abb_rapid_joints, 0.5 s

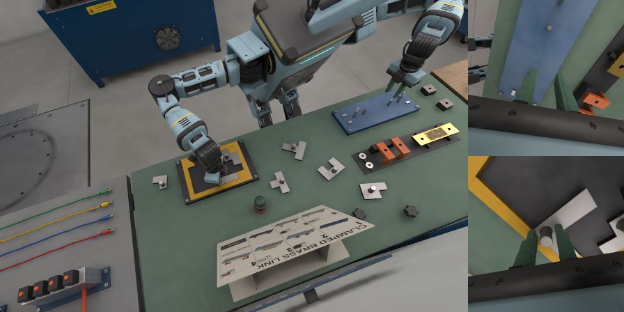R joints 111 108 -95 117 -92 81 -42, 295 -557 900, 1 1 -100, -78 63 0, 28. L joints -35 127 68 127 -75 82 -20, 393 225 1006, 0 0 -100, 100 0 0, 28. Torso joints 418. Base. Camera 712 -628 1754, -48 18 -86, 50 86 -10
T_ROB_R: MoveAbsJ [111.4,107.5,-94.7,116.8,-92.5,81.3,-41.6], vmax, fine, tool0;
T_ROB_R: g_MoveTo 28.5;
T_ROB_L: MoveAbsJ [-35.1,127.0,68.2,127.1,-74.6,81.8,-20.4], vmax, fine, tool0;
T_ROB_L: g_MoveTo 28.4;
Set_torso [418.0];
Set_base [0.0,0.0,0.0];

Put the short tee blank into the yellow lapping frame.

T_ROB_R: MoveAbsJ [115.1,102.6,-89.5,120.3,-89.5,89.4,-18.4], vmax, fine, tool0;
T_ROB_R: g_MoveTo 46.5;
T_ROB_L: MoveAbsJ [-35.1,127.1,68.2,126.9,-74.6,81.8,-20.5], vmax, fine, tool0;
Set_base [0.0,-0.1,0.0];
